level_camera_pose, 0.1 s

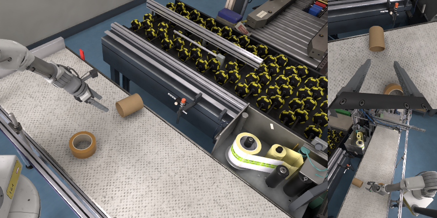R -175 857 740, 48 83 27, 49 0 -87, 66. Camera 1017, 8 76 65, 99 -10 0
R456714435548583527549500413066

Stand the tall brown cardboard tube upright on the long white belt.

R465717444547583530554500416080
